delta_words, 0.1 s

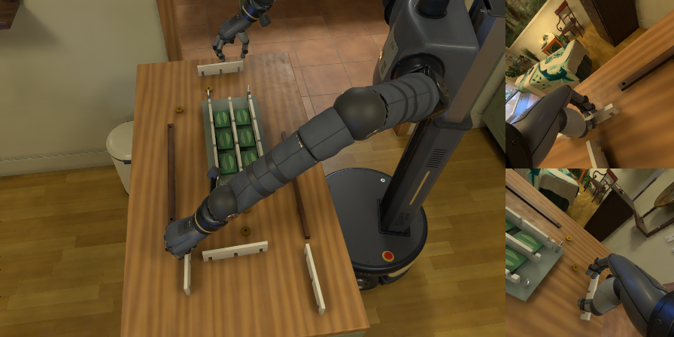R -64 808 1080, 0 100 0, -99 0 -14, 48, tips 15 15 124, 23 78 125, 6 78 126, -10 40 66, -21 39 60. L -160 892 452, 0 100 -1, 99 0 13, 2, tips 14 -37 124, 25 -54 125, 6 -55 125, -10 -43 56, -22 -41 51. Base. Camera 930, 0 79 61, 100 0 0

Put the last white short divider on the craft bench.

R right 0 open 1t500500500i500500500m500500500r500500500l500500500 L up 2 near 1 close 2t500498499i499500499m500501500r500501500l501501501 B500500500
